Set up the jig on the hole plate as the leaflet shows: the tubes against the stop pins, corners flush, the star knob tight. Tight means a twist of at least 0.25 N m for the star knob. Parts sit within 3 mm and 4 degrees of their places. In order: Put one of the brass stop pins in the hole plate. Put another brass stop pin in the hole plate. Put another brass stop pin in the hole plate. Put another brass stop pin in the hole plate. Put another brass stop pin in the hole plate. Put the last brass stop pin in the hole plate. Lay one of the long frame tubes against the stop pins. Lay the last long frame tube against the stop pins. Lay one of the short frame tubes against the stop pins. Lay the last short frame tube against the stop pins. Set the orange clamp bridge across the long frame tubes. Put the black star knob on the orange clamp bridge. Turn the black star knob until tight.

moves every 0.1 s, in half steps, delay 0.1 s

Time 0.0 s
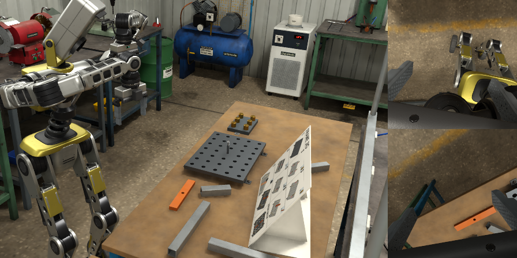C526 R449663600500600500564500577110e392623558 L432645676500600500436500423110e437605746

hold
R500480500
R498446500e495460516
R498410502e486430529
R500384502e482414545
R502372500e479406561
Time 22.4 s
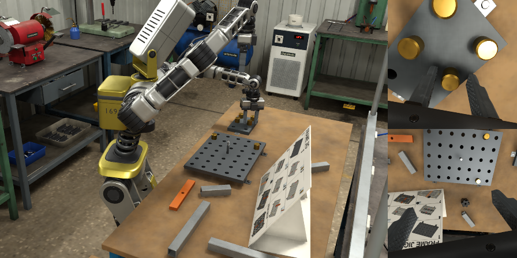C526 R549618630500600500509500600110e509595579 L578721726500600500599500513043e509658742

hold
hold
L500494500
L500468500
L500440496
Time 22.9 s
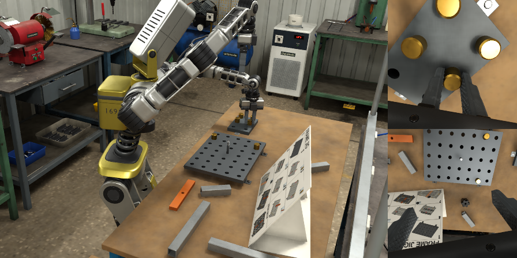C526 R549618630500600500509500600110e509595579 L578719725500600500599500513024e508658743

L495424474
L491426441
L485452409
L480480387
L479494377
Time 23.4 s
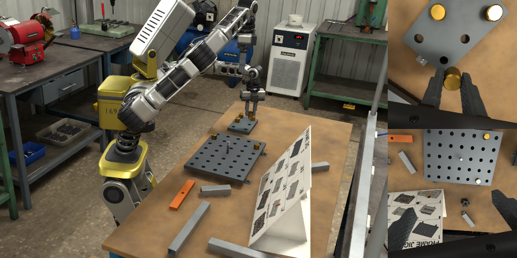C526 R549618630500600500509500600110e509595579 L575704707500600501599500513024e511655741

L481498373
L481498373
L479498375e549504449
L479498375e549502443
L477496375
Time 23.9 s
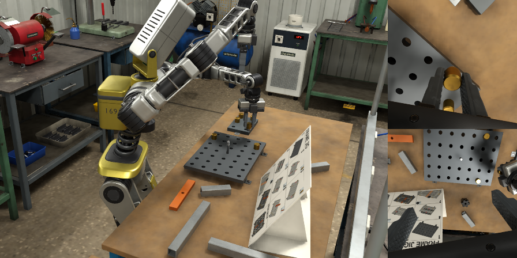C526 R549618630500600500509500600110e509595579 L569704673500600500599500513024e524657728

L477496375
L477498373
L479498373
L481496373
L479496375
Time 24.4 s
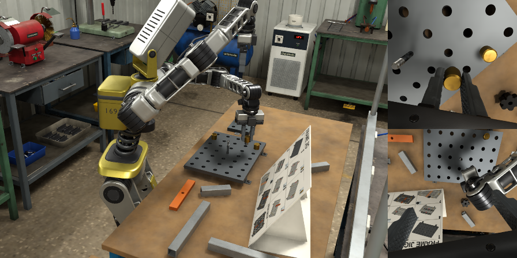C526 R549618630500600500509500600110e509595579 L563703638500600500599500513024e536658704

L479498377
L478506383
L480516393
L488536431
L496548472
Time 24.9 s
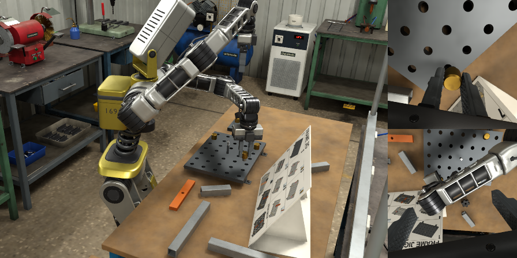C526 R549618630500600500509500600110e509595579 L558707610500600501599500513024e539659679

L500534496
hold
hold
L500500500
hold
L498506500
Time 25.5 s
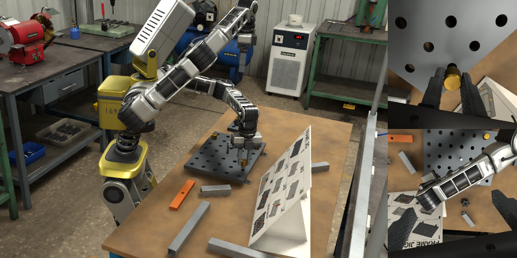C526 R549618630500600500509500600110e509595579 L558711609500600500599500513024e539661678

L498510500
L498516500
L500516500
L500510500
hold
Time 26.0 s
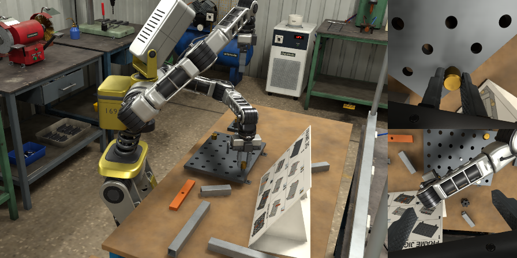C526 R549618630500600500509500600110e509595579 L558715609500600500599500513024e538663678

hold
L500508500
L500514500500500500516
L500510500
hold
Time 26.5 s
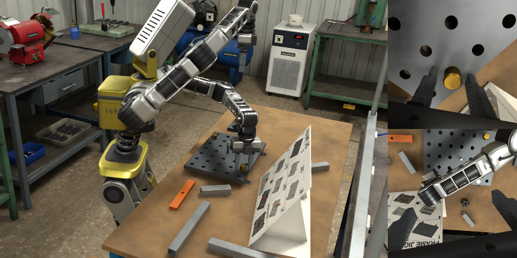C526 R549618630500600500509500600110e509595579 L558717609500600500599500513040e538664678

hold
L500496500500500500503
L500472502
L501448510
L503450550
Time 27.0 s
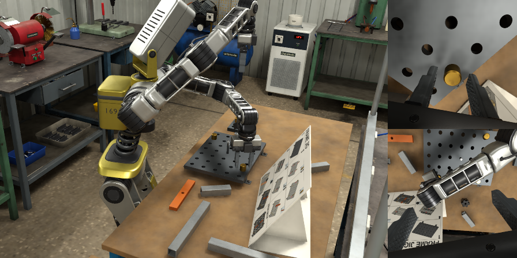C526 R549618630500600500509500600110e509595579 L558711610500600500599500513043e539661679

L505468592
L506486616
L505496620
L505502620
L505504622
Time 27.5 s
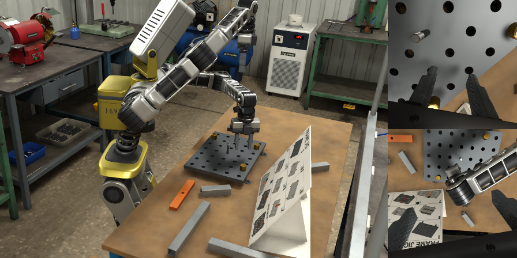C526 R549618630500600500509500600110e509595579 L559707639500600500599500513043e535659707

L505504622
L505504622
L505504622
L505504624
L507504625
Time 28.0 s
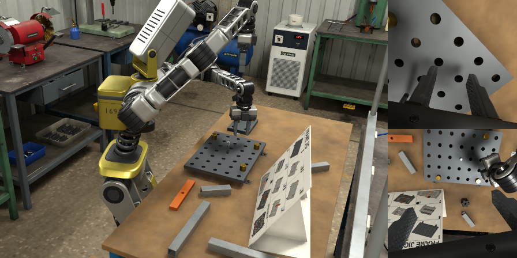C526 R549618630500600500509500600110e509595579 L561708673500600500599500513043e520658732

L507502623
L507502623
L507502623
L505504620
L505502620
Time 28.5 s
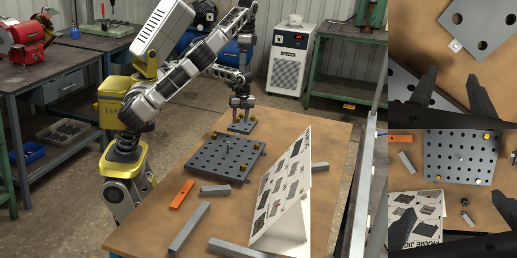C526 R549618630500600500509500600110e509595579 L563709706500600500599500513043e503654747

L505504622
L506510616
L503530584500500500500
L501548548
L499554522
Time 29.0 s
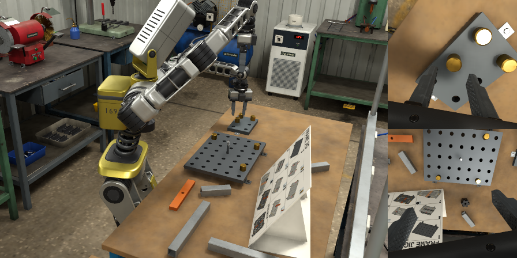C526 R549618630500600500509500600110e509595579 L564715732500600500599500513043e494654751

L500548506
L500528500
hold
hold
L500500498
L500500498500500500471
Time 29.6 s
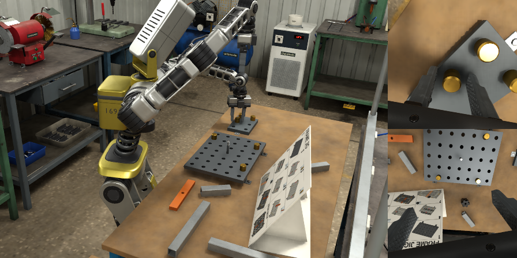C526 R549618630500600500509500600110e509595579 L563721733500600500599500513043e495655751

hold
L500500500
hold
L500494500
L500470500
L500440496
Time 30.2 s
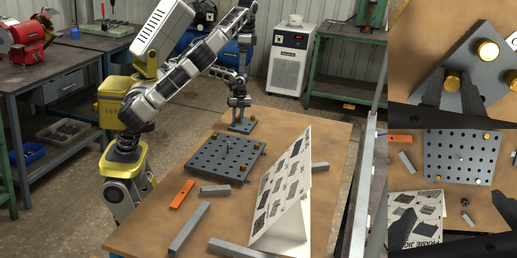C526 R549618630500600500509500600110e509595579 L563720732500600500599500513024e494654751

L489422477
L475424453
L460450422
L449480399
L446496389
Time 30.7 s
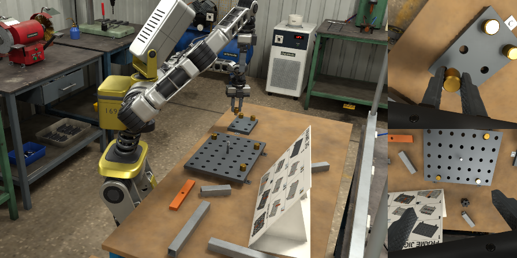C526 R549618630500600500509500600110e509595579 L557704720500600500599500513024e493652752

L444500387e523498491
L444498387e533500486
L442496385e543512478
L440498385e554518471
L442500387e566516458
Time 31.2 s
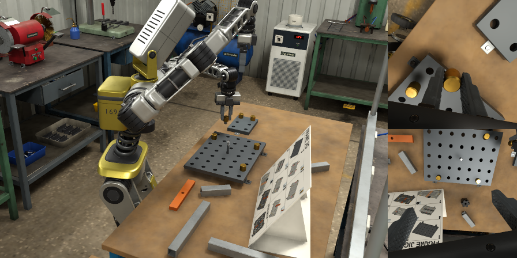C526 R549618630500600500509500600110e509595579 L542703689500600500599500513024e502654747

L444500387
L444498387
L444496387
L444496389
L444498387
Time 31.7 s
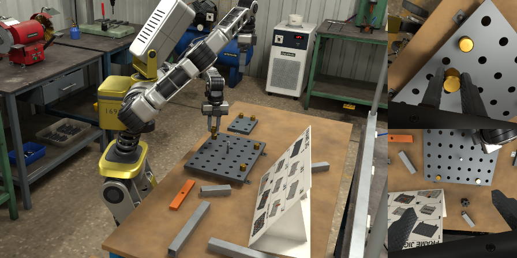C526 R549618630500600500509500600110e509595579 L526703658500600500599500513024e525659726

L444500389e571496378
L448510395e557484381
L455520407
L471536442
L487548477
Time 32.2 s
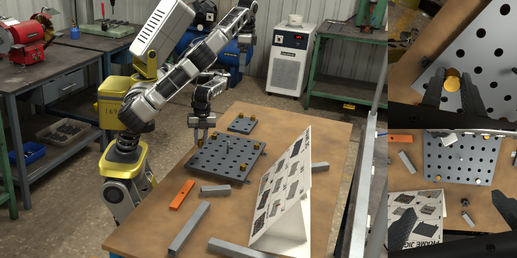C526 R549618630500600500509500600110e509595579 L513706631500600500599500513024e537660697

L498534496
hold
hold
hold
L500500500
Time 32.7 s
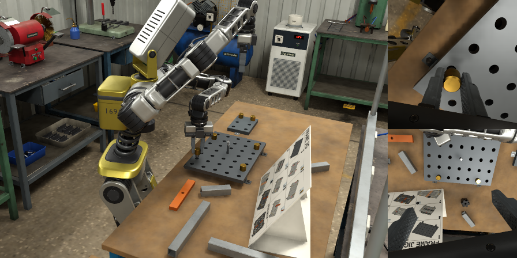C526 R549618630500600500509500600110e509595579 L512712630500600500599500513024e537663697

L500504498
L498510498
L498514498
L500518500
L500512500
hold
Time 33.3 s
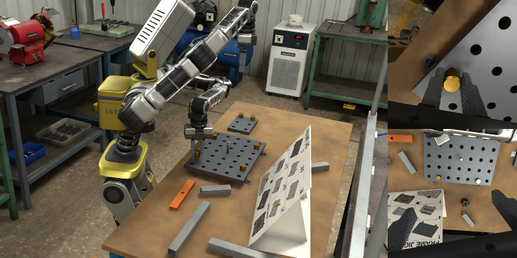C526 R549618630500600500509500600110e509595579 L512715629500600500599500513024e536665697

hold
L500506500
L500512500500500500516
L500510500
hold
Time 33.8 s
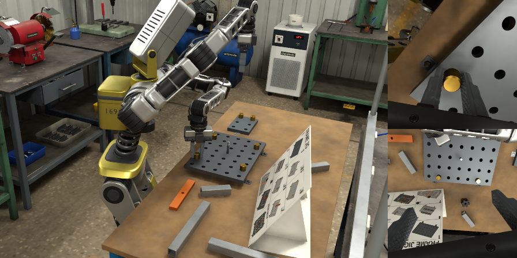C526 R549618630500600500509500600110e509595579 L512717629500600500599500513040e536666697

hold
L500494500500500500503
L502470502
L508446508
L530450544
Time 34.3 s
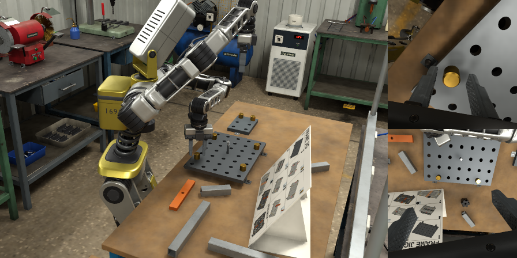C526 R549618630500600500509500600110e509595579 L512711630500600500599500513043e537662698

L554470583
L566488604
L568498608
L570502608
L572502610
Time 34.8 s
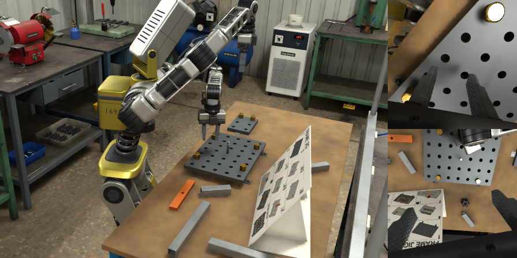C526 R549618630500600500509500600110e509595579 L529707656500600499599500513043e524657728

L570502608
L570502606
L572502606
L572502608
L572502608
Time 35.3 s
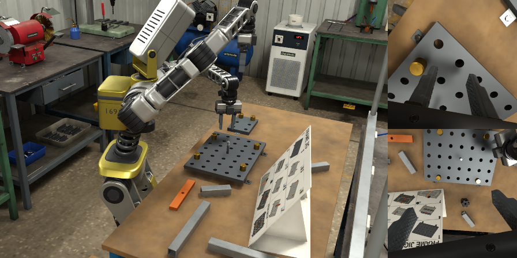C526 R549618630500600500509500600110e509595579 L549708686499600500599501513043e507654744

L572500608e475486517
L572502606
L572502606502500498500
L572504606
L572504606
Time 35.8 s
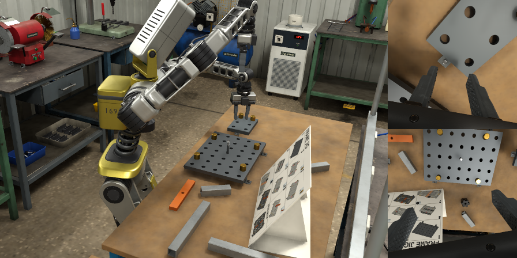C526 R549618630500600500509500600110e509595579 L568708715500600500599500513043e504652747

L572504606
L569506602
L552526577
L536548546
L519558519
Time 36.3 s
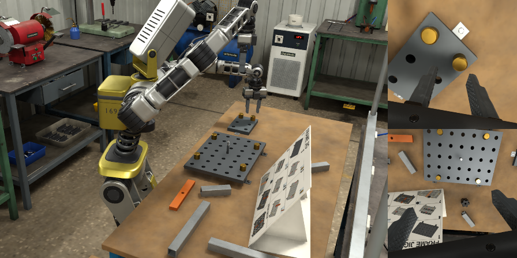C526 R549618630500600500509500600110e509595579 L583714739500600500599500513043e512654741

L508552502
L502530498
L500510498
hold
hold
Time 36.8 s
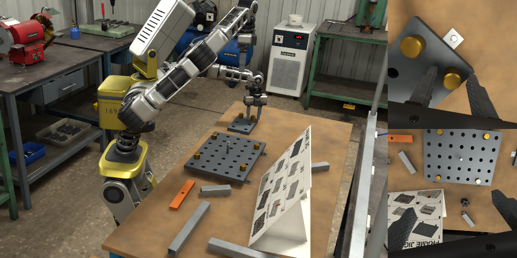C526 R549618630500600500509500600110e509595579 L584721739500600500599500513043e513657740

L500500500500500500471
hold
hold
hold
L500494500
